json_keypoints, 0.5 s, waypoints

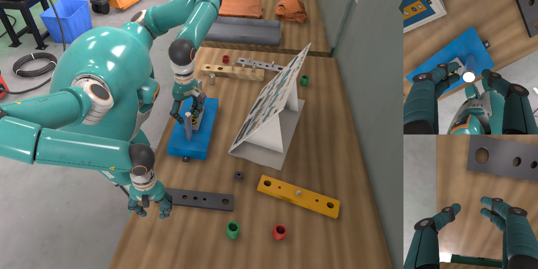R 313 -444 54, 0 0 -100, 96 27 0, 35, tips 0 -27 146, 12 25 147, -12 25 146. L 343 -136 155, 2 1 -100, -57 -82 -2, 40, tips 0 29 146, 12 -29 147, -12 -28 146. Base. Camera 544 -818 784, -16 69 -71, 98 21 -1
{"right": {"points": [313.5, -444.3, 174.0, 287.0, -451.6, 54.0, 340.0, -436.8, 54.0], "thumb": [0.0, -26.9, 145.9], "index": [11.5, 25.5, 146.7], "middle": [-11.5, 25.1, 146.4]}, "left": {"points": [340.2, -136.8, 274.6, 325.8, -160.1, 154.0, 359.9, -111.1, 155.2], "thumb": [0.0, 28.8, 145.6], "index": [11.5, -28.6, 147.0], "middle": [-11.5, -27.6, 146.3]}, "base": [0.0, 0.0, 0.000]}

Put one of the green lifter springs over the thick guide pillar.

{"right": {"points": [313.8, -444.4, 172.9, 286.9, -451.7, 53.0, 340.2, -436.9, 52.9], "index": [11.5, 25.6, 146.6], "middle": [-11.5, 25.3, 146.4]}, "left": {"points": [343.5, -136.2, 328.2, 325.4, -160.8, 208.2, 360.2, -111.1, 208.2], "thumb": [0.0, 28.9, 145.5], "index": [11.5, -28.8, 147.0], "middle": [-11.5, -27.7, 146.2]}}
